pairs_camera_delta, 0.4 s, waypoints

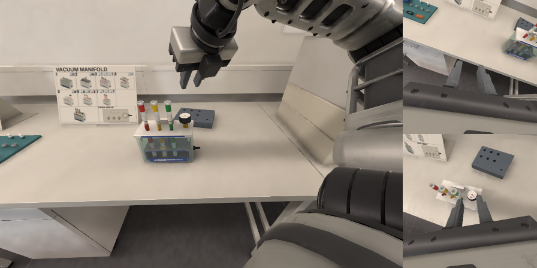R -27 -129 331, -32 25 92, 88 -29 38, 27. L -401 86 109, -14 4 99, 98 -10 14, 32. Base. Head -35 36. Camera 392, 0 -81 -59

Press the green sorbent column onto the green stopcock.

done
